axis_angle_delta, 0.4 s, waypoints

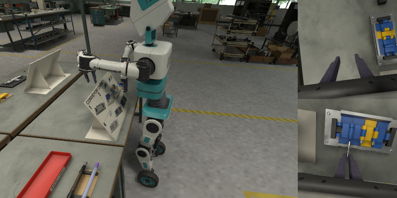R 284 -74 40, 0 0 -100, 16 -99 0, 11. L 556 -2 113, 4 -26 -96, -99 -16 0, 51. Base. Camera -179 1039 736, 19 -82 -55, -97 -25 5

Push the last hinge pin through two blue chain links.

right position: 0.3 0.0 -0.1; rotation: 0.33 -0.86 0.38 0.1; gripper: 0.0
left position: 0.0 0.0 0.0; rotation: 0.64 0.00 -0.77 0.1
base: 0.0 0.0 0.0
